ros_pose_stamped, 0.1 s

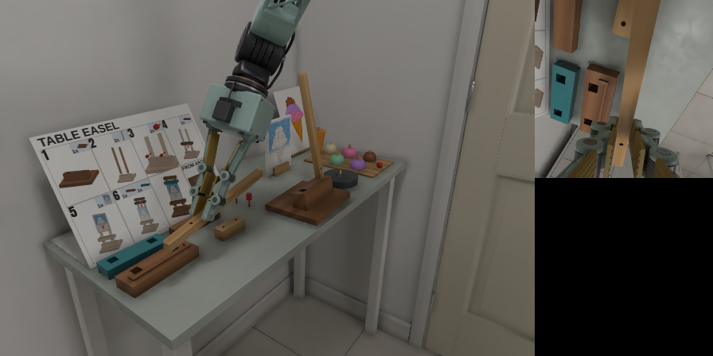R 790 74 137, 3 51 -86, -98 -16 -13, 17. Camera 254 526 486, 59 -71 -39, -78 -63 -2
pose: {position: {x: 0.7898, y: 0.0737, z: 0.1365}, orientation: {x: -0.746, y: 0.611, z: 0.155, w: 0.217}}
gripper: {position: 0.0167}

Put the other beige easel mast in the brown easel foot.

pose: {position: {x: 0.7868, y: 0.0457, z: 0.1491}, orientation: {x: -0.787, y: 0.569, z: 0.113, w: 0.211}}
gripper: {position: 0.0000}
